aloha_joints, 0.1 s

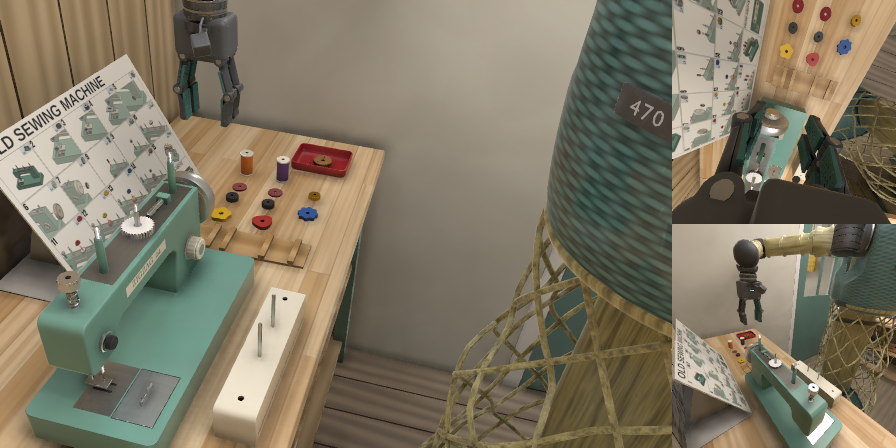R joints 95 109 71 129 80 80 -29, 388 -585 287, 0 0 -100, -77 64 0, 54. Torso joints 845. Base. Camera 634 264 694, -41 -70 -58, -89 45 9
[1.664, 1.900, 1.233, 2.255, 1.390, 1.397, -0.506, 0.48, 0.845, 0.000, 0.000, 0.000]

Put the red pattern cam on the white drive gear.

[1.639, 1.958, 1.184, 2.243, 1.344, 1.339, -0.565, 0.48, 0.845, 0.000, 0.000, 0.000]
